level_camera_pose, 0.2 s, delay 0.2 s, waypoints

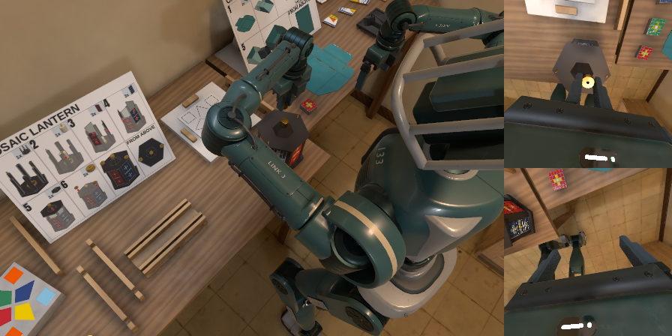R 400 806 804, 0 100 0, 74 0 67, 110. L 139 818 698, -1 100 0, 77 1 64, 20. Base. Camera 1039, 5 86 51, 100 -6 0
R600702451500600500574500567110 L535704424499600500577501564020 B500500500

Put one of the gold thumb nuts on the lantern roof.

L547709430500600500561500579000
